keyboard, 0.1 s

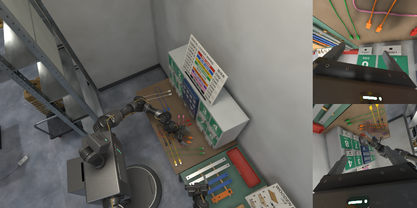R 113 1324 204, -3 57 82, -100 0 -4, 110. L 100 1526 547, 65 74 -17, 25 0 97, 110. Base. Camera 1643, -9 86 49, 100 10 0

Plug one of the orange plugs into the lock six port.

L> f2 x5
